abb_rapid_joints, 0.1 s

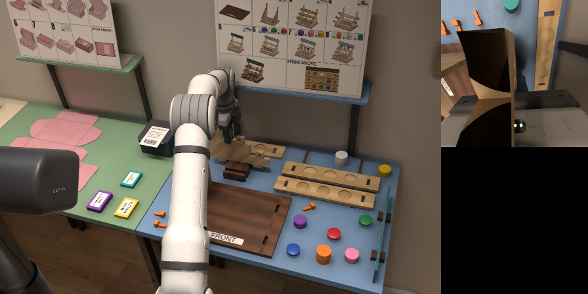R joints 10 49 68 0 63 -76, 722 -116 128, 0 0 -100, 92 -40 0, 9. Torso joints 480. Base. Camera -417 -141 1090, 75 4 -66, -4 -99 -11
MoveAbsJ [9.9,48.6,68.5,0.0,62.9,-76.3], vmax, fine, tool0;
g_MoveTo 8.9;
Set_torso [480.0];
Set_base [0.0,0.0,0.0];

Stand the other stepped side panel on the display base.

MoveAbsJ [9.9,47.8,67.5,0.0,64.7,-76.3], vmax, fine, tool0;
g_MoveTo 0.0;
